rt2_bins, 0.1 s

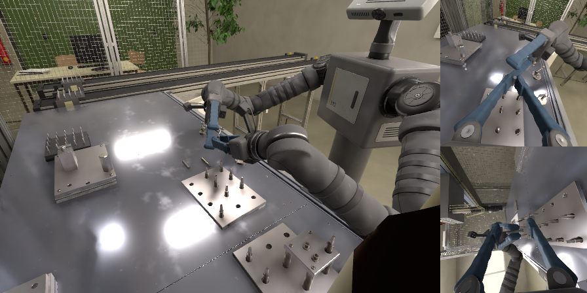R 616 138 170, 15 96 -22, 13 -24 -96, 63. L 597 166 165, 44 -83 -36, -88 -47 0, 6. Camera 677 728 484, -13 -85 -51, -99 15 0

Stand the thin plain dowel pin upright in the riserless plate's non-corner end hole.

0 127 112 132 128 128 128 126 129 129 130 129 132 137 255
